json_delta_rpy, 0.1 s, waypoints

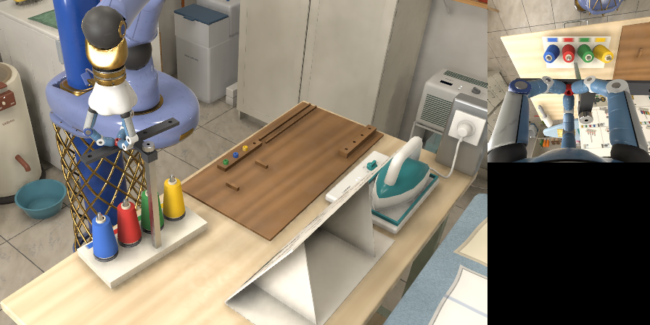R 413 -362 295, 0 0 -100, 61 79 0, 11, tips 0 -13 132, 12 7 132, -11 6 132. Base. Camera 1142 -930 916, -47 65 -59, 79 61 4

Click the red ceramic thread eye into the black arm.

{"arm": {"position": {"x": -0.1, "y": 0.2, "z": 2.8}, "rotation": {"roll": -0.1, "pitch": 0.0, "yaw": -0.3}, "grip": 0.00, "thumb": {"thumb_x": 0.0, "thumb_y": 0.0, "thumb_z": -0.4}, "index": {"index_x": -1.2, "index_y": -0.6, "index_z": -0.9}, "middle": {"middle_x": 0.8, "middle_y": -0.5, "middle_z": -0.7}}, "base": {"forward": -0.1, "left": -0.5, "turn_left": 0.0}}
